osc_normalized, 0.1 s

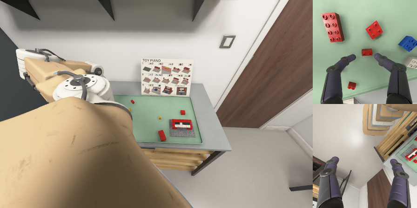R 282 -199 420, 0 0 -100, 0 100 0, 126, tips 0 -74 146, 0 74 147. L 52 658 50, 0 0 -100, -52 85 0, 46, tips 0 32 146, 0 -31 147. Base. Head 58 46. Camera 58 71 614, 37 59 -72, 84 -54 0

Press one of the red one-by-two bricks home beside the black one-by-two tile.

[0.000, 0.000, 0.000, 0.000, 0.000, 0.000, -1.00, 0.000, 0.000, 0.000, 0.000, 0.000, 0.000, 0.000, 0.000, 0.000, 0.000, 0.000, 0.000, 0.26, 0.000, 0.000, 0.000, 0.000, 0.000, 0.000, 0.000, 0.000, 0.000, 0.000, 0.000]
